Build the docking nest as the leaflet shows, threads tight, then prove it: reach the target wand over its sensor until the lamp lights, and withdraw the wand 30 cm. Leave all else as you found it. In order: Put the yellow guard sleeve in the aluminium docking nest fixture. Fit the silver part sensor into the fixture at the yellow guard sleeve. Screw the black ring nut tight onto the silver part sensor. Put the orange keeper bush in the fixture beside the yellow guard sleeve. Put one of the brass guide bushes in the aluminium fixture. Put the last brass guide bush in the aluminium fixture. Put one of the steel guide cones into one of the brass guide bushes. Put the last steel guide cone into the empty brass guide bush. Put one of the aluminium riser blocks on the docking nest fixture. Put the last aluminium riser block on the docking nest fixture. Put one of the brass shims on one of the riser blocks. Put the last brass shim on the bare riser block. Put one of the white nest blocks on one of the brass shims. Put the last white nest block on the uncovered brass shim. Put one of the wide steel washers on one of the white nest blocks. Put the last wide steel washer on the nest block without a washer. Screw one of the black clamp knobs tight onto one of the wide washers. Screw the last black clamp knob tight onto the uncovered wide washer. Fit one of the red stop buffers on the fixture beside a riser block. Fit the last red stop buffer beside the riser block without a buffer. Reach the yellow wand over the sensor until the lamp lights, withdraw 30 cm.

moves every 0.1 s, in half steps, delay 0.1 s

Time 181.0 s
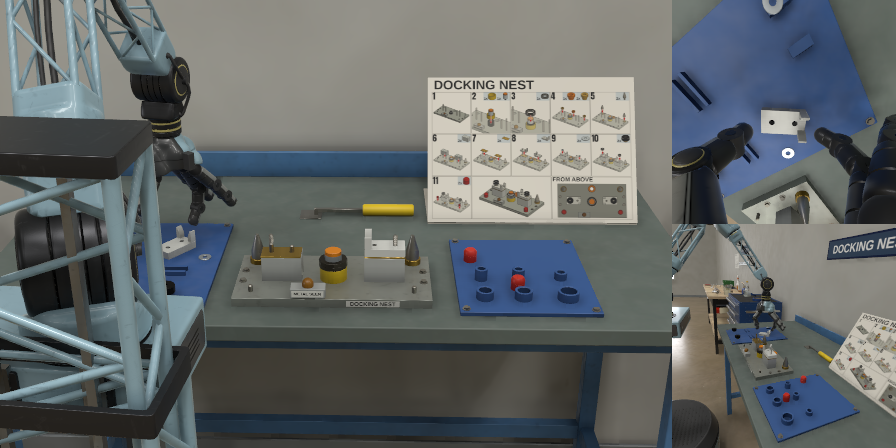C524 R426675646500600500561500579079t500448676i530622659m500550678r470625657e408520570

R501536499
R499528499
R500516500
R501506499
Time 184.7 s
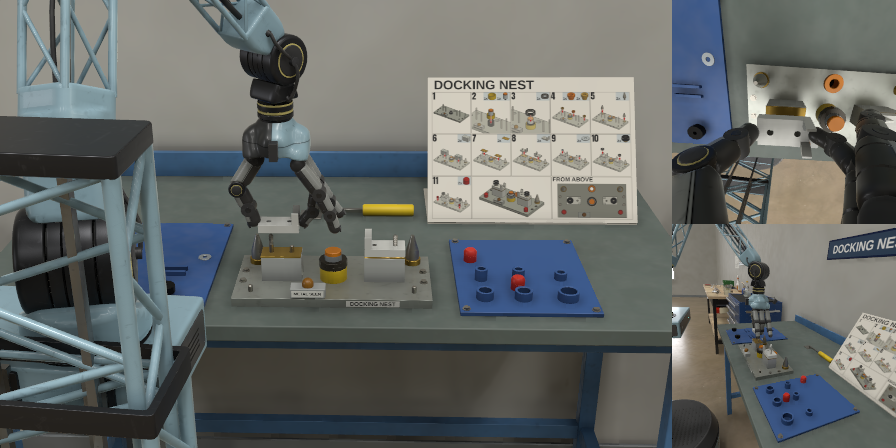C524 R479659614500600500600500496063t500456675i530602674m500542678r470597676e424509552

hold
hold
hold
hold
hold
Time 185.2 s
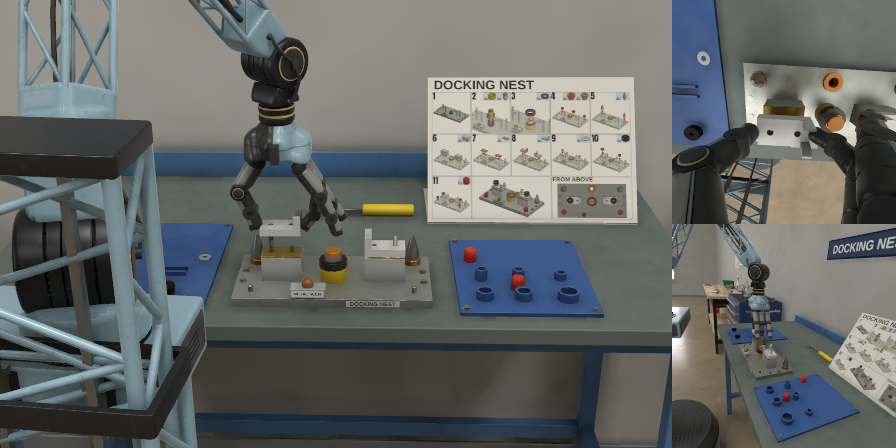C524 R479659614500600500600500497063t500456675i530602674m500542678r470597676e424509552

R500500500499502501500
R499504501
R499510501e495506514
R500512500
R500512500
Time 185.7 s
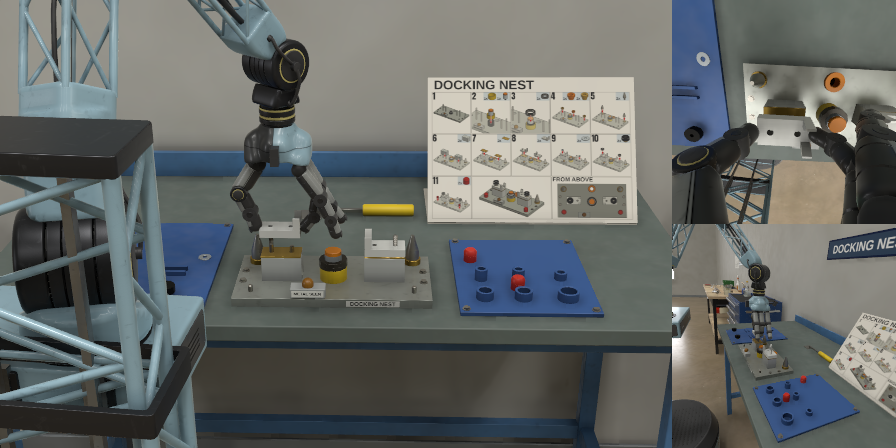C524 R479660614499600500600501496063t500456675i530602674m500542678r470597676e423510555

R500512500
R500512500
R500510500
R501510499
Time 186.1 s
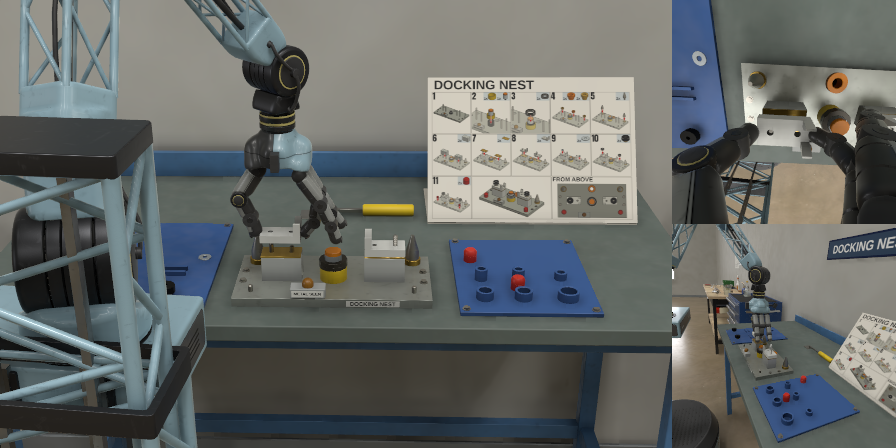C524 R479663614499600500600501496063t500456675i530602674m500542678r470597676e423511556

R500512500
R500512500
R500512500
R500510500
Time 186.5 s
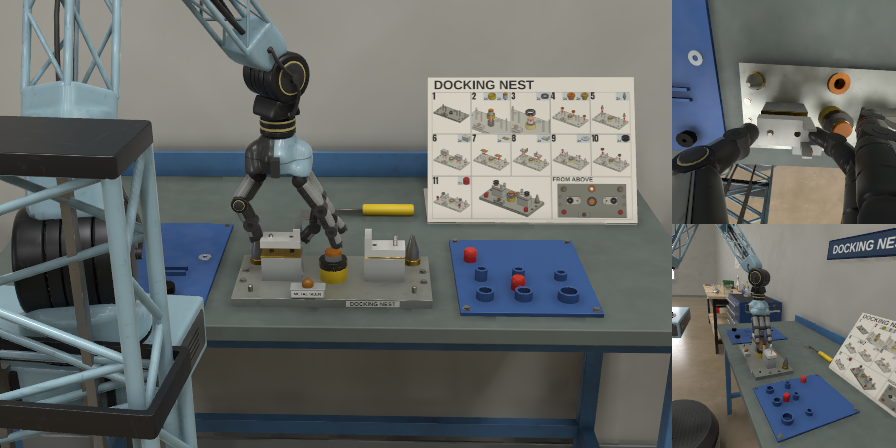C524 R479665614499600500600501496063t500456675i530602674m500542678r470597676e424511558

R500512500
R500512500
R500512500
R500510500
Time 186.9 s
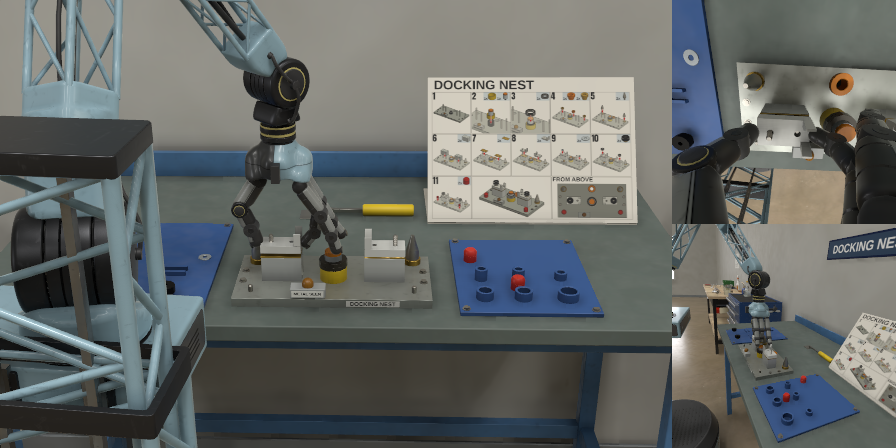C524 R479667614499600500600501496063t500456675i530602674m500542678r470597676e424512560

hold
hold
hold
Rt500514498i500505497m500478496
Rt500505499i500502499m500493499
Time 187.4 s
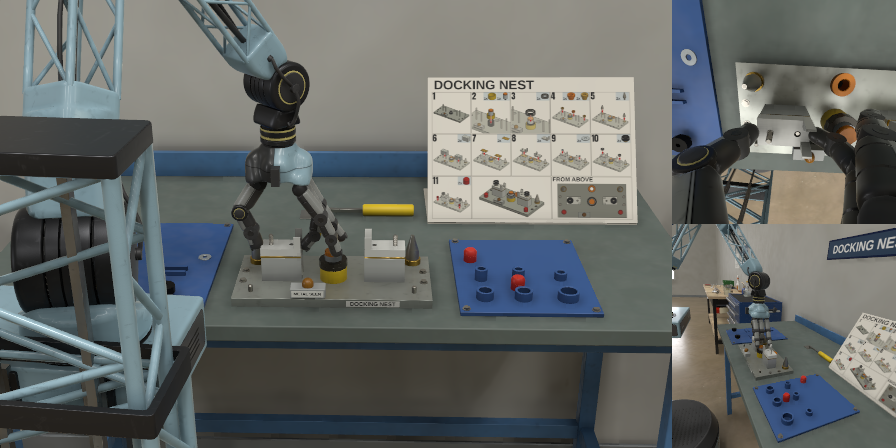C524 R479668614499600500600501496063t500456675i530602674m500542678r470597676e424513561

Rt500499500i500501500m500501500
hold
Rt500499500
Rt500499500i500499501m500501500
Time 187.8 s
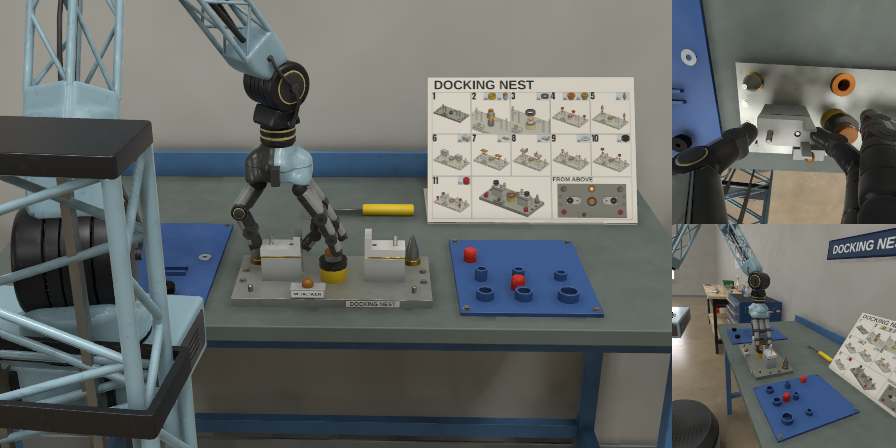C524 R479668614499600500600501496067t500454676i530602674m500544678r470597676e424513561

Rt500497500i500503498m500503500r500505497
Rt500494500i500510494m500506500r500513493
Rt500494500i500513491r500517490
Rt500496500i500518487m500503500r500516490
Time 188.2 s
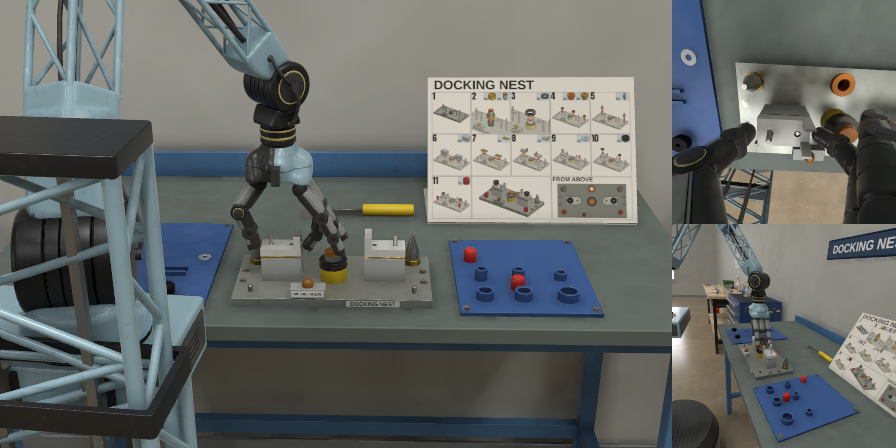C524 R479668614499600500600501496076t500449676i530608670m500549678r470608670e424513561

Rt500499500r500513491
R500488500i500507495r500511491
R500474500i500505495
R500466500i500505495r500505496
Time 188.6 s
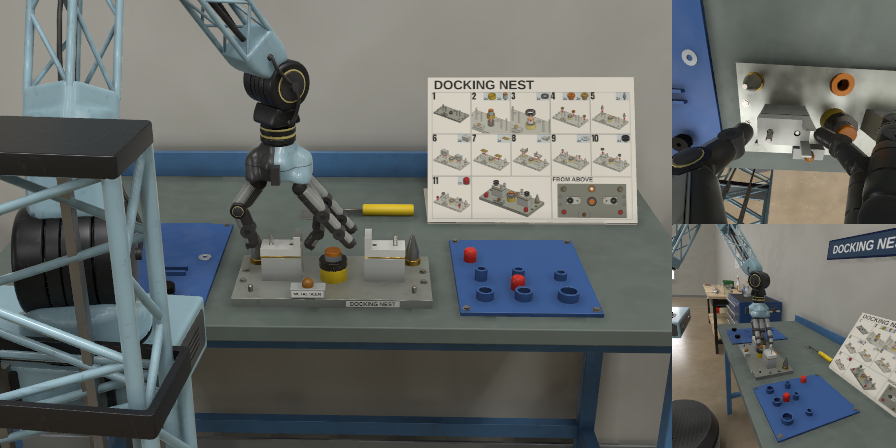C524 R479667614499600500600501496078t500448675i530619662m500550678r470620662e424513560

R500468500r500505496
R500480500r500505496
Rr500502498
hold
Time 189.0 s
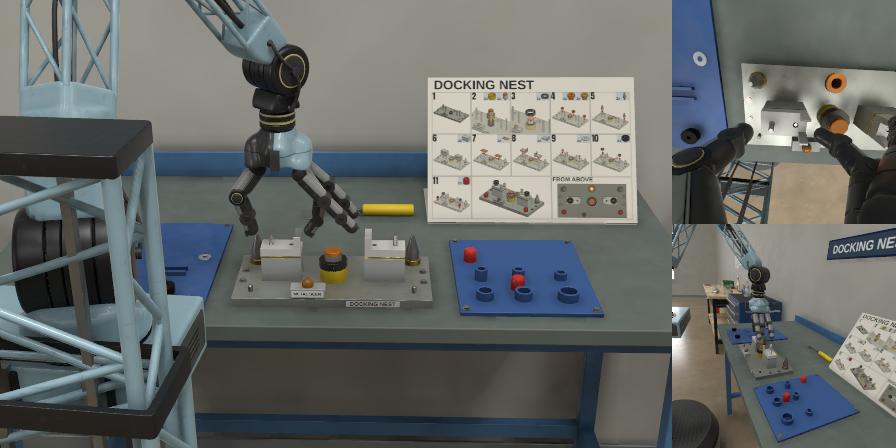C524 R479662614499600500600501496078t500448675i530624657m500550678r470624658e423510556

hold
Rt500498501m500502501
Rt500488504m500512503
Rt500473504m500526503
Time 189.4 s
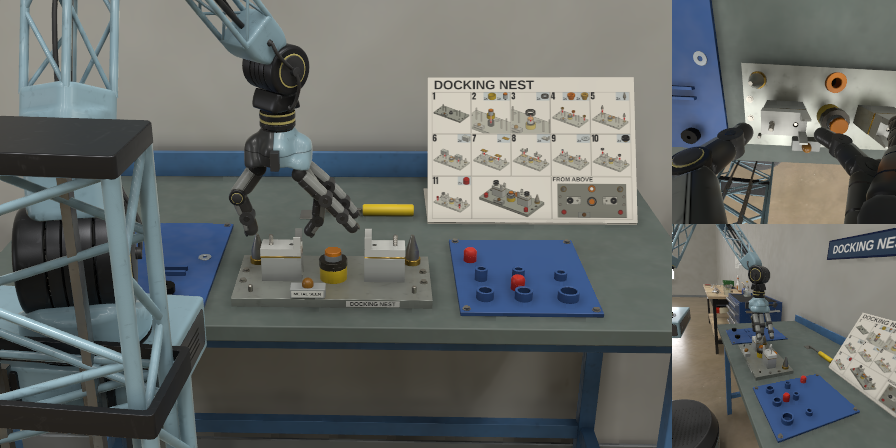C524 R479662614499600500600501496080t500447676i530624657m500551678r470624657e423510556

Rt500467501m500533500
Rt500471498m500529497
Rt500483497
Rt500489497
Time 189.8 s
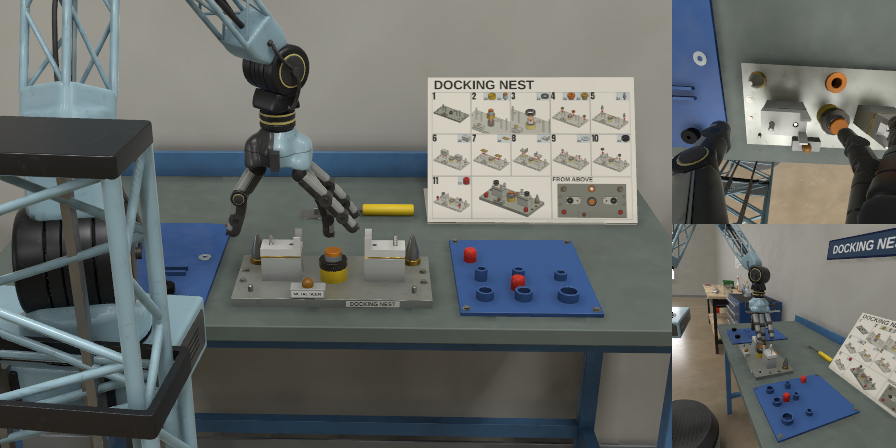C524 R479662614499600500600501496148t500414678i530624657m500586679r470624657e423510556

hold
Rt500497499
R496490502t500503499m500496500
R488474508t500507500m500493500
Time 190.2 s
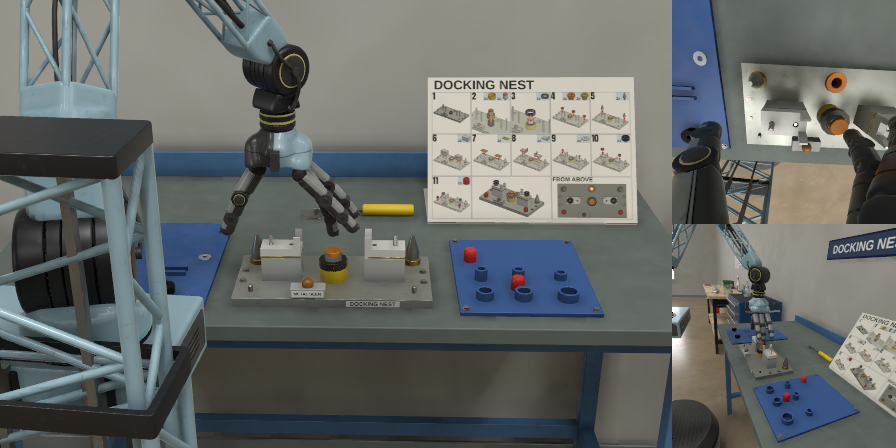C524 R479662614499600500600501496152t500407676i530624657m500590678r470624657e423510556

R466464520t500510499m500490500
R436470539t500510500m500490500
R411484555t500510500m500489500
R400500561500498500500t500508500m500489500
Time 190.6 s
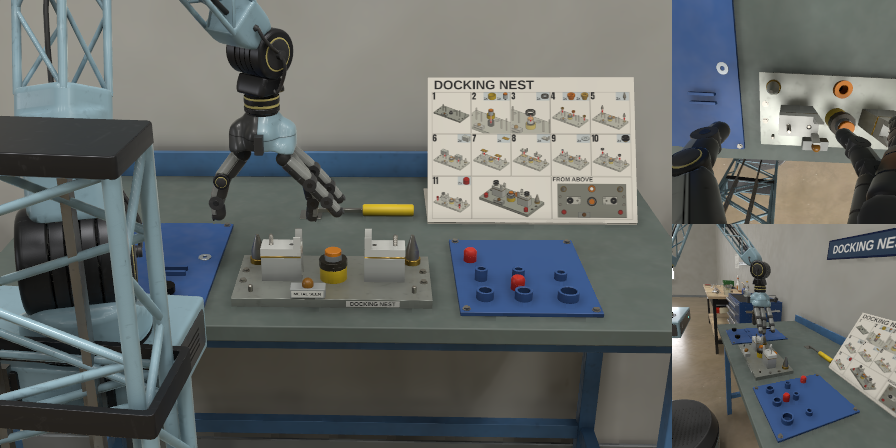C524 R470656619499600500600501496136t500419676i530624657m500578678r470625657e420508551

R399512560t500507500m500489500
R399518560t500506499m500489500
R399522560t500506499m500488500
R399526560t500507499m500488500e448524534
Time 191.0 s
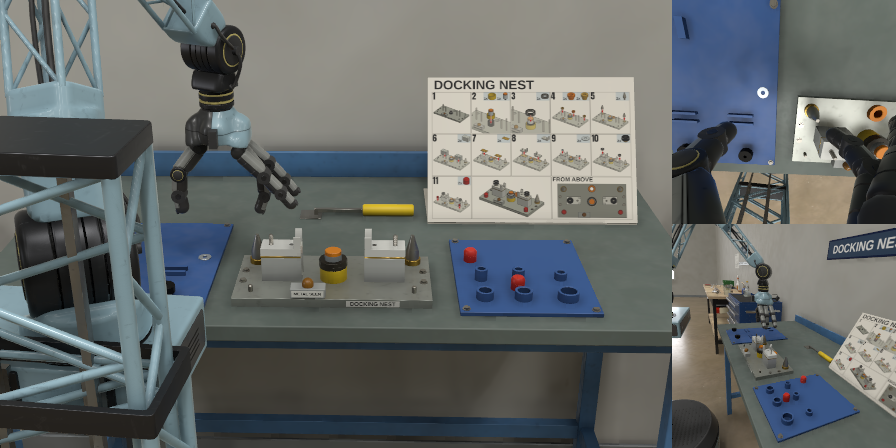C524 R450658631500600500600500496114t500427676i530624657m500564678r470625657e412511555

R401530560t500508500m500488500
R400532558t500509500m500489500
R403532558t500509500m500489496
R403532558t500510500m500488491
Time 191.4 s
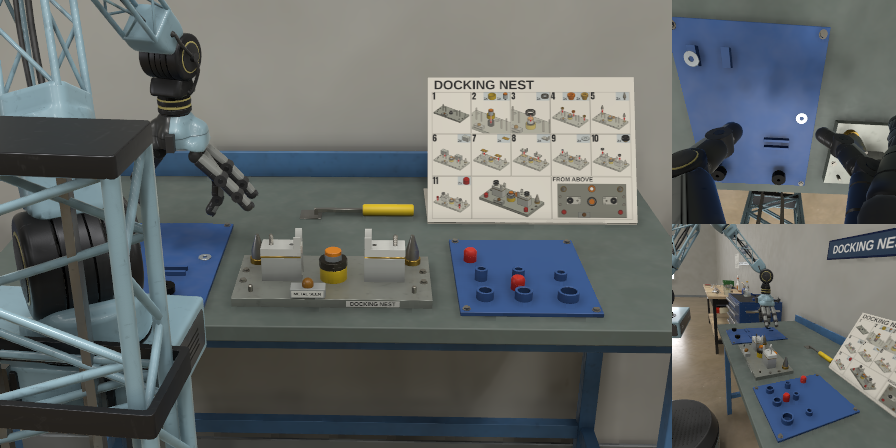C524 R427665645500600499600500496089t500436676i530624657m500549677r470625657e399518565

R403534558503500500500t500510500m500488486
R403536558t500510500m500489486
R404536557t500509500m500490490
R407538556t500510496m500490495
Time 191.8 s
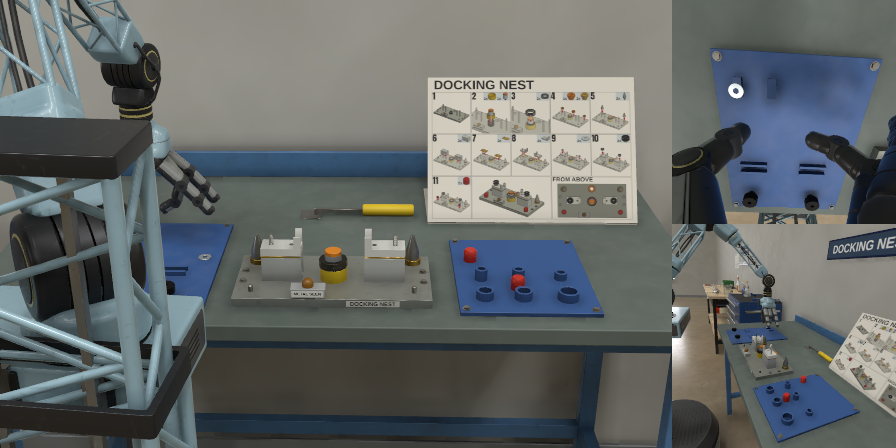C524 R410671655500600500600500496065t500446676i530624657m500535663r470625657e391524570

R418534550t500511491m500492499
R436526539t500511486
R460516524t500511485m500497500
Rt500510490
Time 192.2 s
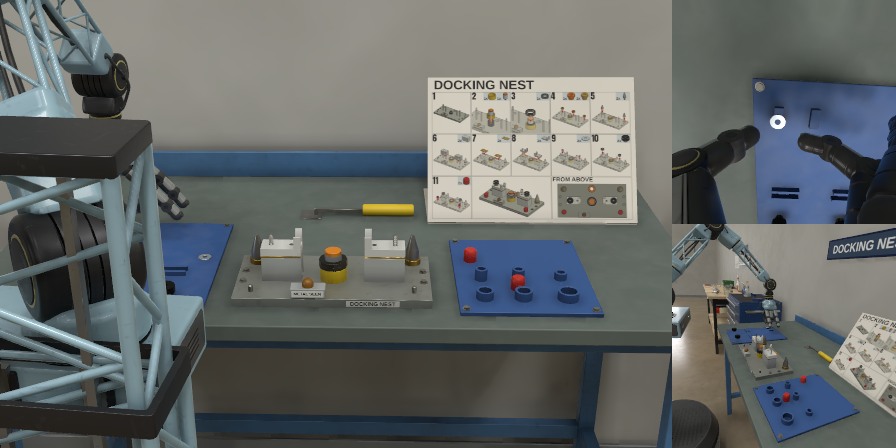C524 R395677665501600500600499496043t500460666i530624657m500526660r470625657e382533577

Rt500509495
Rt500507499
Rt500506500
Rt500498501i500499501m500495498r500499501
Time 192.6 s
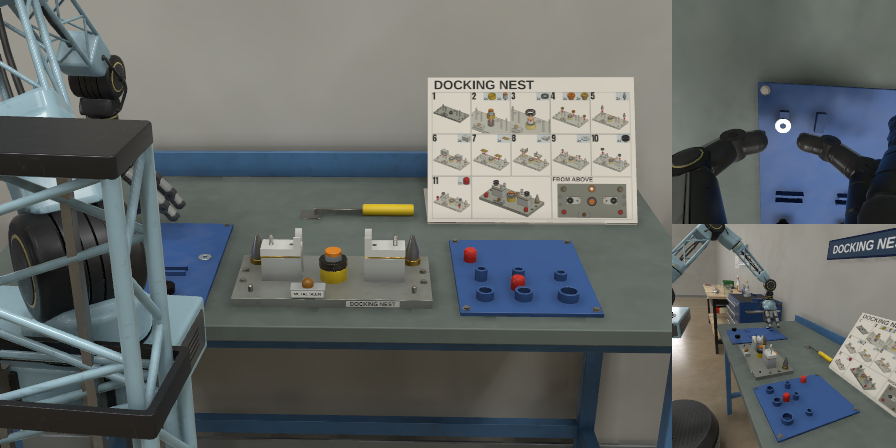C524 R394678665500600500600500496032t500470658i530624657m500525660r470625657e381534578

Rt500502500i500501500m500498500r500500499
Rt500500499m500499500r500500499
Rt500504499i500498502m500497499r500499501
Rt500502500i500499500m500500501r500501499
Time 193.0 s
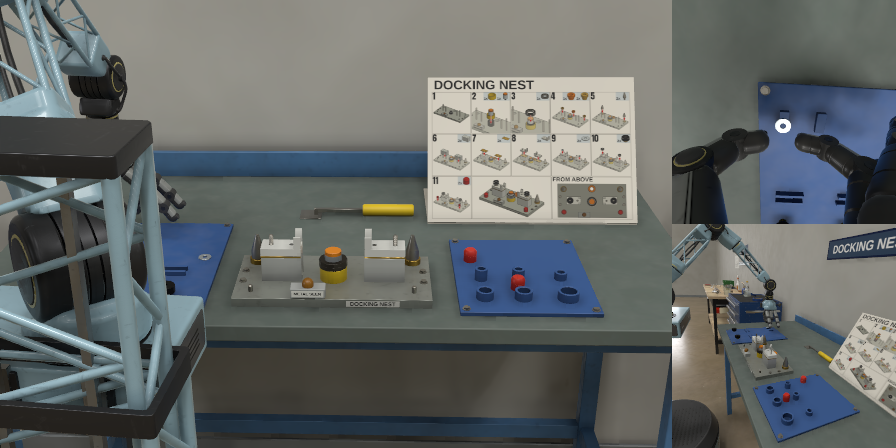C524 R394678665500600501600500496028t500471658i530625656m500523660r470624657e381533578

R500502500t500501500m500499500
R500512500t500503499i500498501m500496499r500498502
R500524500t500502500i500502499m500501500r500501500
R500530500i500501500
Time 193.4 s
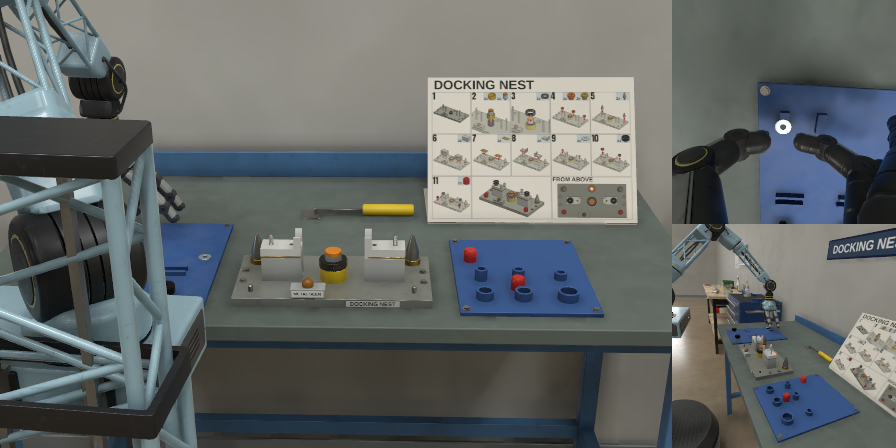C524 R394679665500600500600500496024t500473657i530623658m500520659r470624657e381534578

R501528499i500501499
R501524499
R501518499
R501510501i500501499
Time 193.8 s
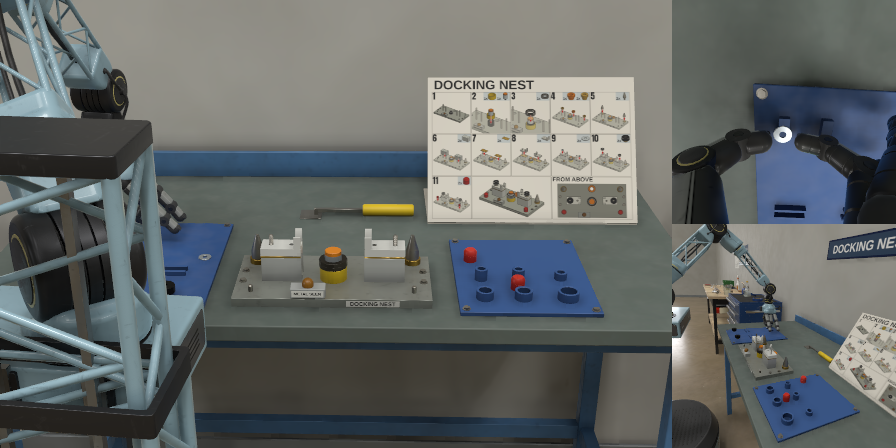C524 R394685665500600500600500496025t500474658i530624657m500523660r470625657e381537581

hold
hold
R500500500t500502500m500499500
Rt500505500m500495500
hold
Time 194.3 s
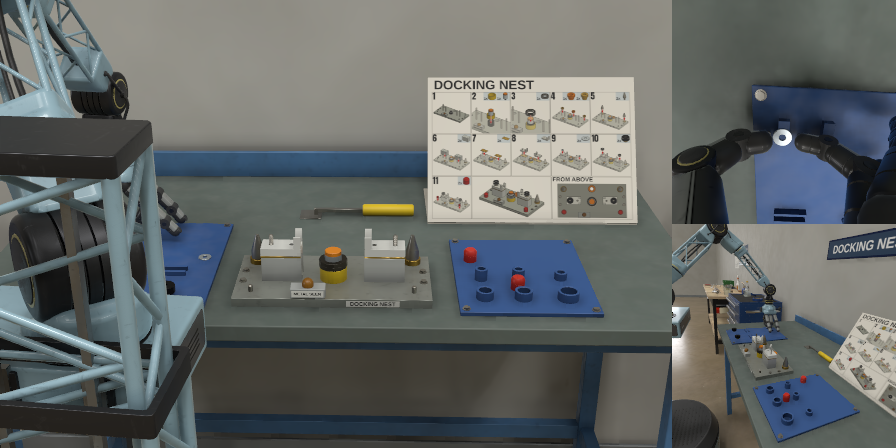C524 R394685665500600501600500496024t500475658i530625656m500522660r470625657e381537582

Rt500504500m500495500
Rt500503500m500495500
Rt500498500m500499500
Rt500501498i500498502m500495497r500498501
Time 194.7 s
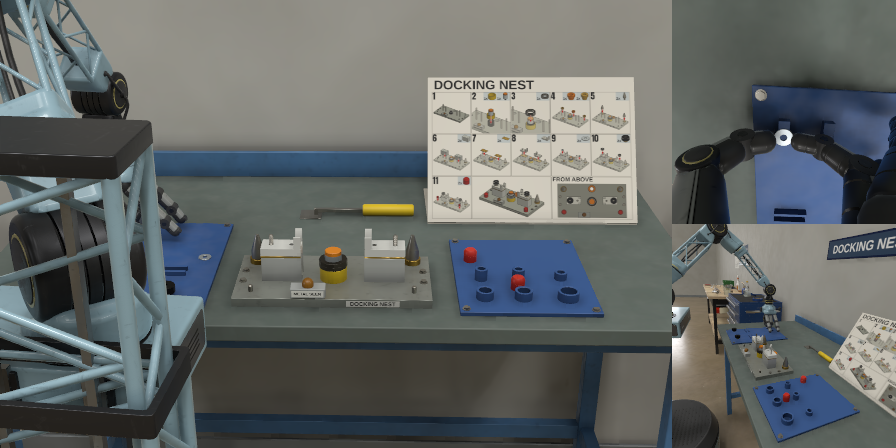C524 R394685665500600501600500496015t500479658i530625656m500517660r470625657e381537582

Rt500505497i500495505m500492495r500495505
Rt500504498i500493506m500494497r500493506
Rt500503499i500492506m500496499r500492506
Ri500493506r500493505
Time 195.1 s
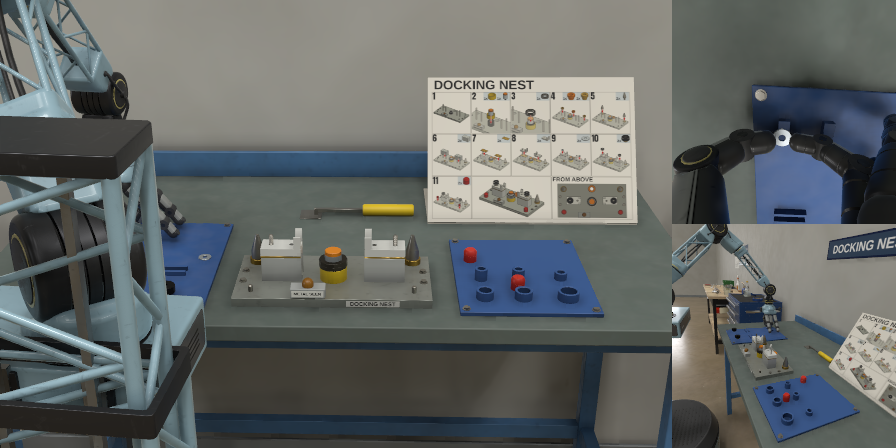C524 R394685665500600501600500496015t500478658i530620661m500516659r470620661e381537582

Ri500494505
Ri500496503r500497502
Ri500501499
R500490500i500502498
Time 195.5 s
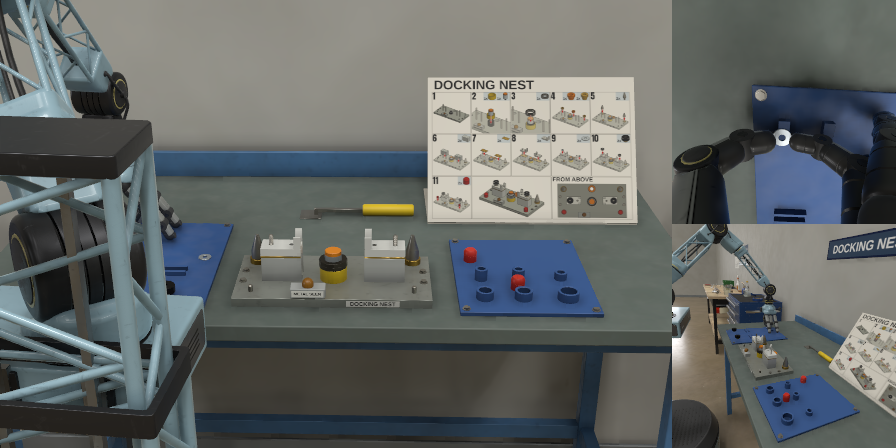C524 R394685665500600501600500496014t500478658i530612667m500516660r470613666e381537582

R500474500i500499500
R505464497
R518468492500496500500
R540476485499492501500
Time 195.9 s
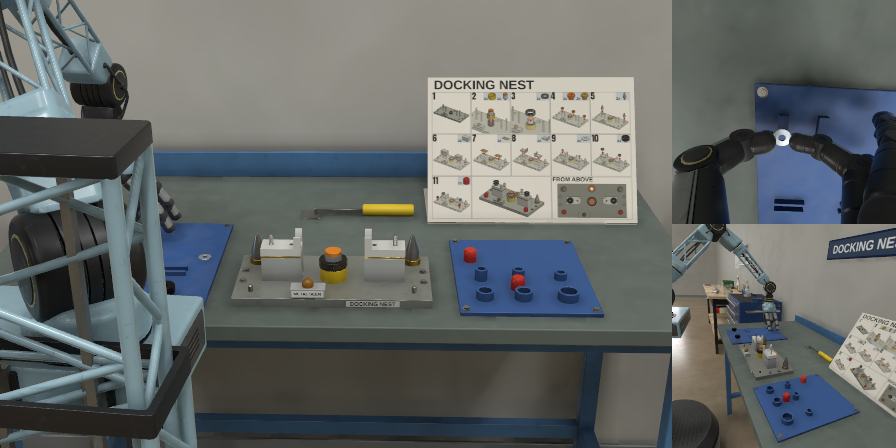C524 R394680665500600501600500496014t500478658i530612666m500516660r470613666e381535579

R568478475497486500500e536474487
R590476465499484499500e546468485
R598476459500480500500e554464481
R604478459500480500500
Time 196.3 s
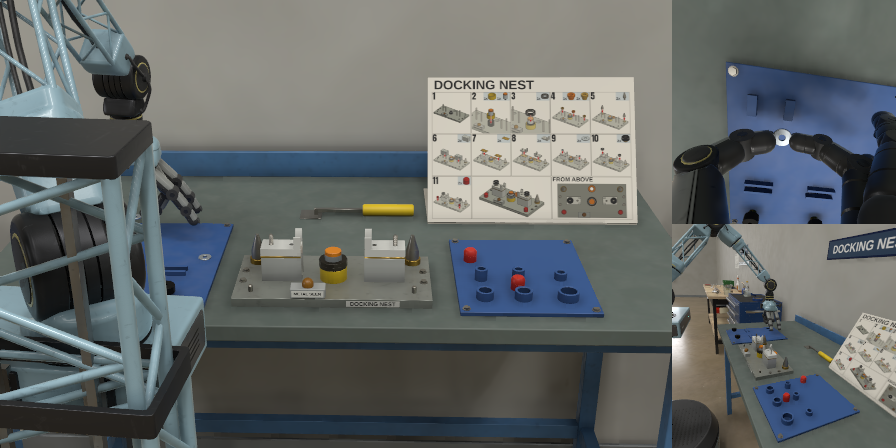C524 R408676659500600500600500506014t500478658i530612667m500516660r470612666e388530577

R607480458500480500500
R604480459499480499500
R604478459499478499500
R605480460499478499500
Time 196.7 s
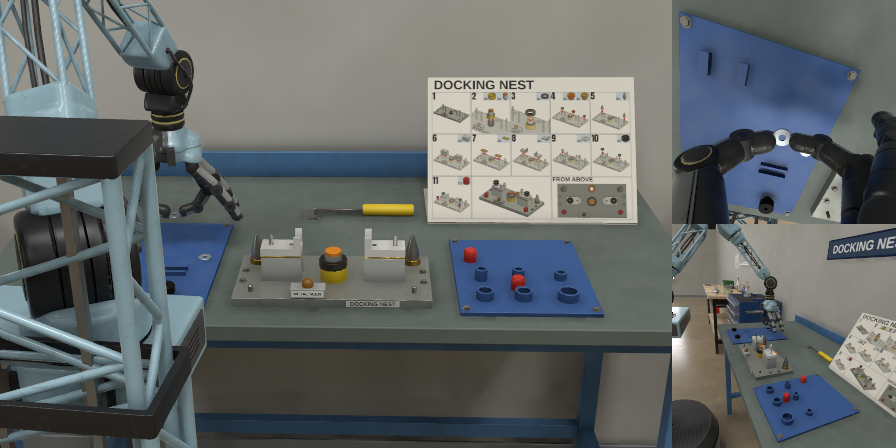C524 R429672651500600500598500521014t500478658i530612667m500516660r470612666e401523573

R605482460499480499500
R605482460500480500500
R605482460500480500500
R607482458499480499500
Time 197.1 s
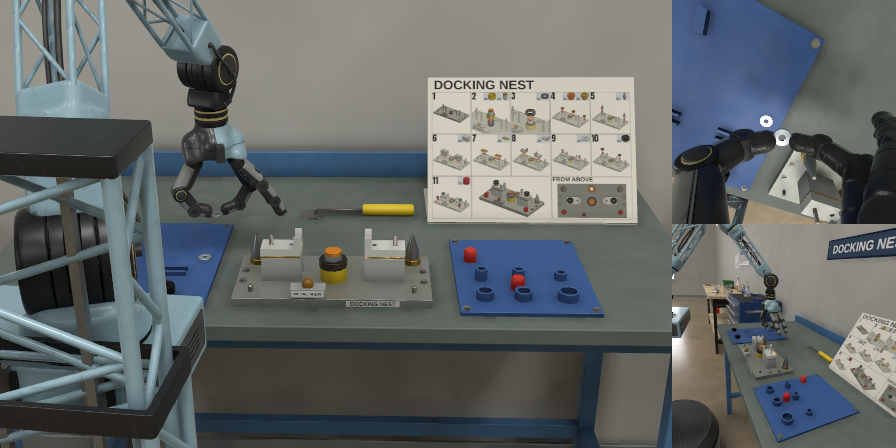C524 R453668642500600501593500537014t500478658i530612667m500516660r470612666e416517568

R605484460499480499500
R604484459499480499500
R607484458499480499500
R605484457499480499500
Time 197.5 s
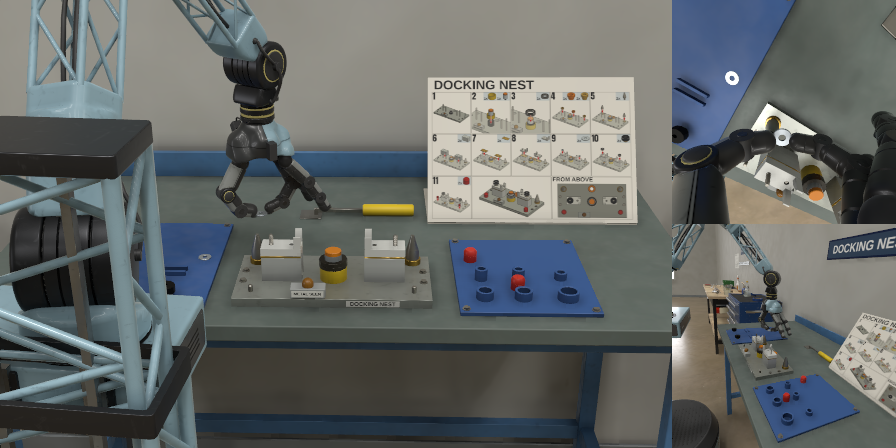C524 R475664633500600500587500550014t500478658i530612667m500516660r470612666e427515565

R605486460500480500500
R605486460500480500500
R605488460499480499500e545502495
R604488459499478499500e544504496
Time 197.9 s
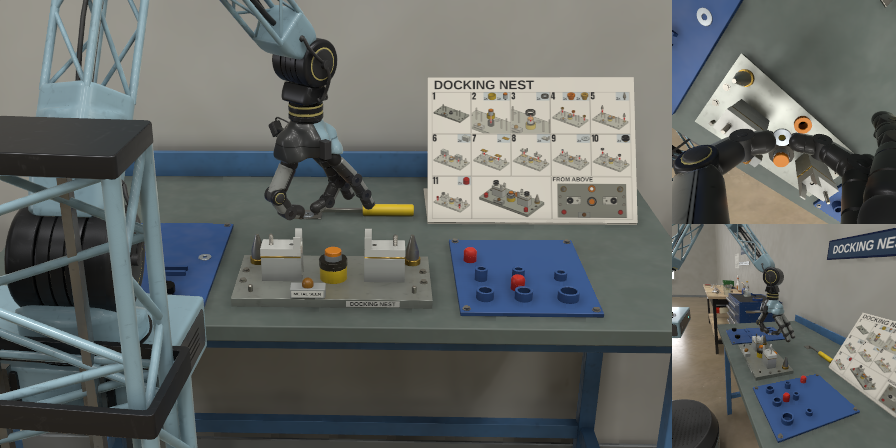C524 R493662626500600500579500561014t500478658i530612667m500516660r470612666e435515563

R604490459500478500500e549506496
R604492459500480500500
R600496463501482499500
R587500468500484497500
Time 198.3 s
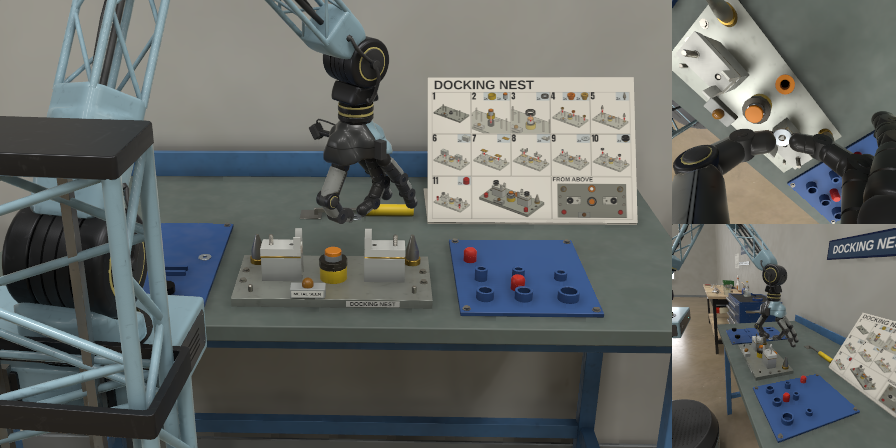C524 R516660617500600500568500573014t500478658i530612667m500516660r470612666e448516562

R573506472499486499500
R554512478499490499500
R532520485500494500500
R515520492
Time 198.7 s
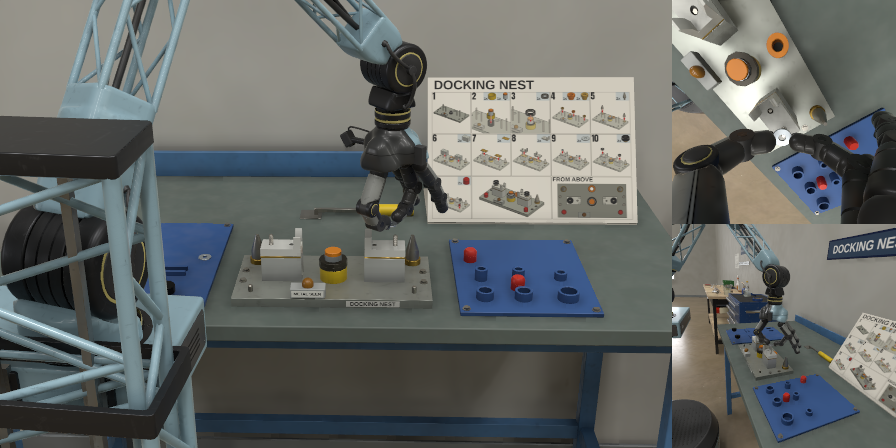C524 R528662613500600499563500578014t500478658i530612667m500516660r470612666e454518563

hold
R501504501
hold
hold
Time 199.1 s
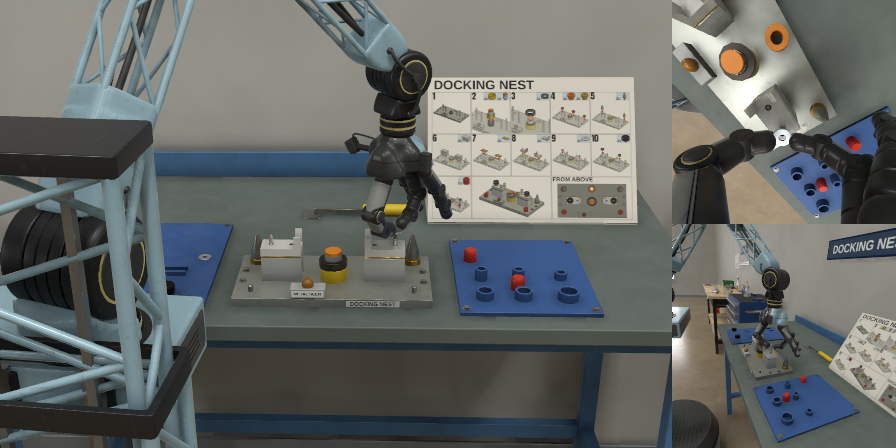C524 R529664612500600500562500578014t500478658i530612667m500516660r470612666e456519564

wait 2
R500502500
R500506500
R500510500
R500512500
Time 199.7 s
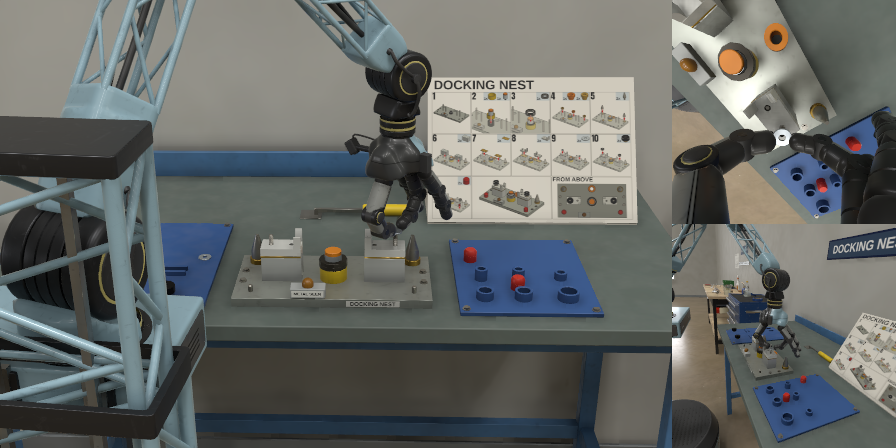C524 R529665613500600500562500578014t500478658i530612667m500516660r470612666e457520564

R500512500
R499510499
R500498500
R500494500
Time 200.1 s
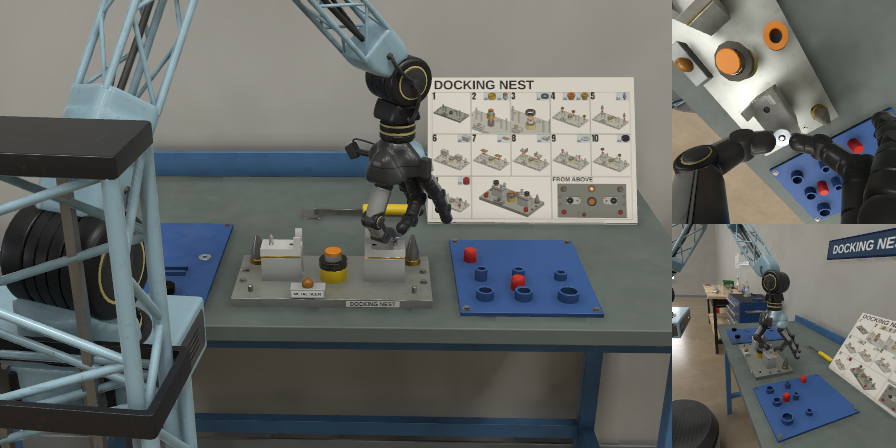C524 R529667612500600500562500578014t500478658i530612667m500516660r470612666e457520565

hold
hold
hold
hold
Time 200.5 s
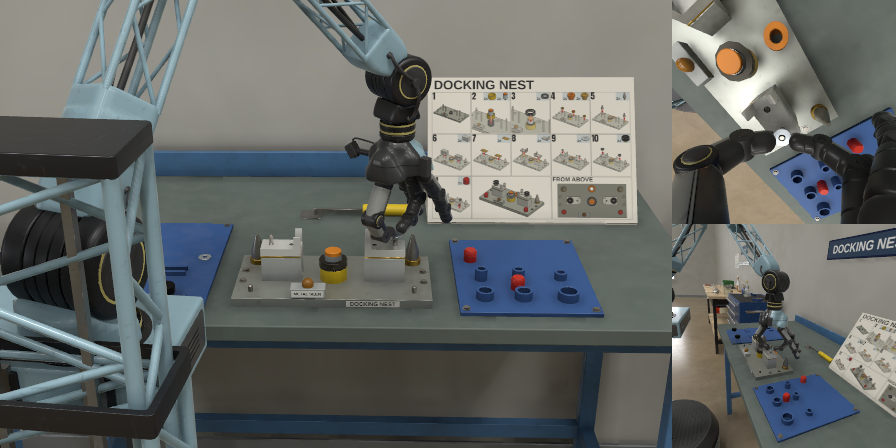C524 R529666612500600500562500578014t500478658i530612667m500516660r470612666e457520565

R499500501
hold
R497500503
R497504503
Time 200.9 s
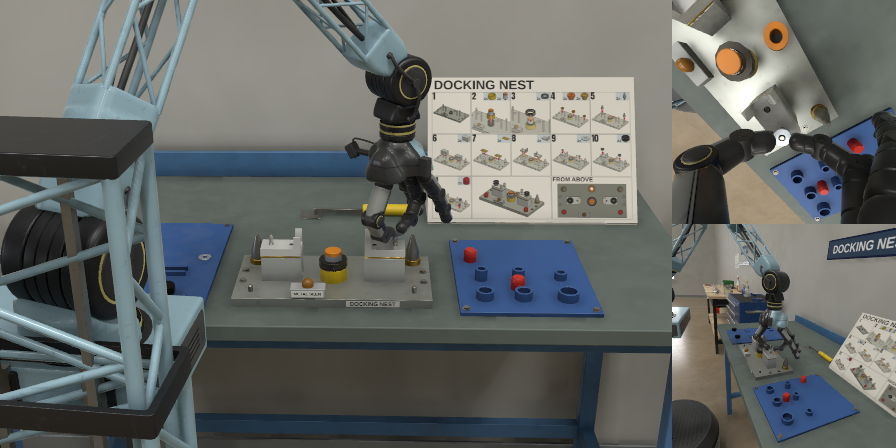C524 R529666612500600500562500578014t500478658i530612667m500516660r470612666e457520565

R497508503
R497510500
R500510500
R500510500
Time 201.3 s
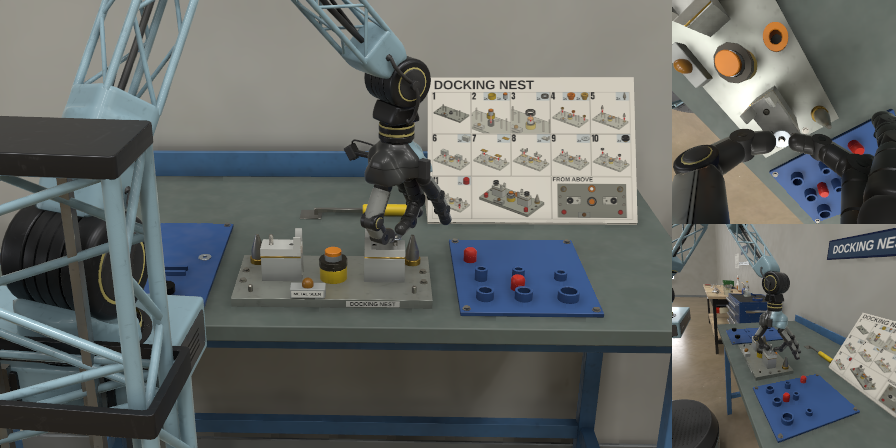C524 R528667613500600500562500578013t500479658i530612667m500515660r470612666e457520565

R500512500
R500510500
R500508500
R500504500
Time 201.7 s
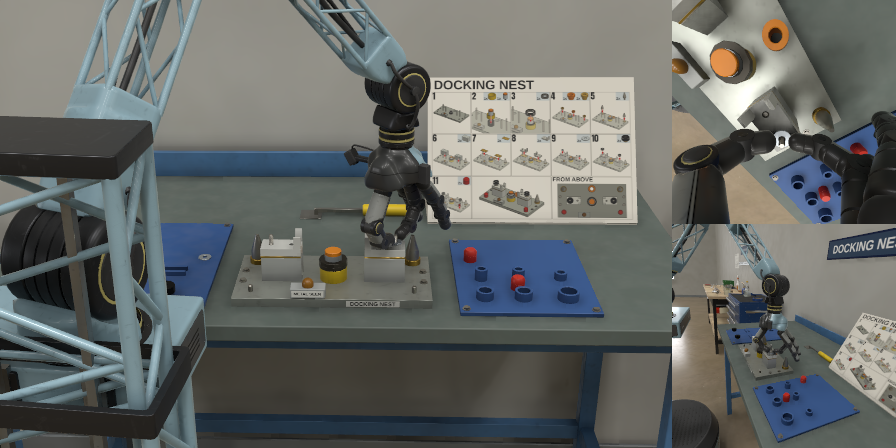C524 R528669613500600500562500578013t500479658i530612667m500515660r470612666e458521566

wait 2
Rt500502499m500498499
Rt500501500m500499500
Rt500499500m500501500
hold
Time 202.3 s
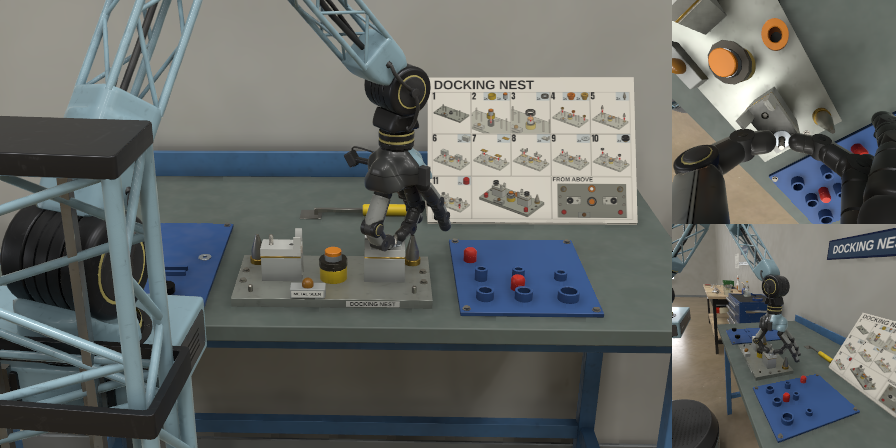C524 R528670613500600500562500578014t500479658i530612667m500516660r470612666e458522567

Rt500498500m500502500
Rt500498500m500502500
Rt500496500i500502498m500505500r500502499
Rt500498500i500507495r500507495
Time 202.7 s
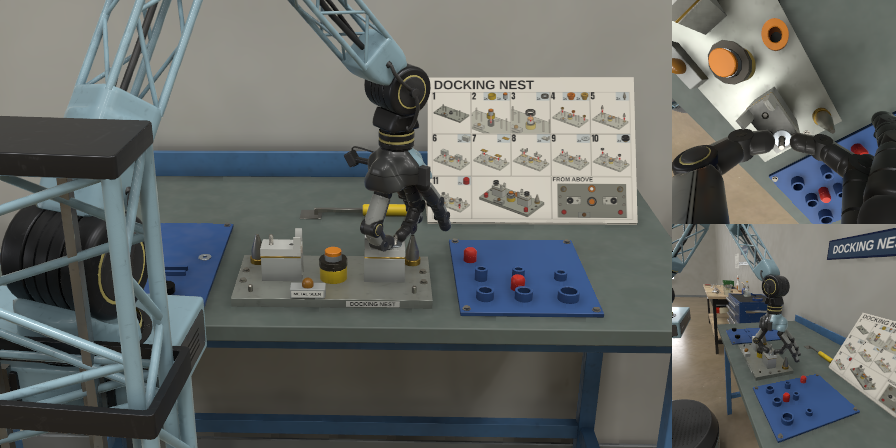C524 R528670613500600500562500578017t500477658i530612667m500517660r470613666e458522567

Rt500499500i500509494m500504500r500509493
Ri500508495r500508493
R500496500i500506495r500506495
R500480500r500504497
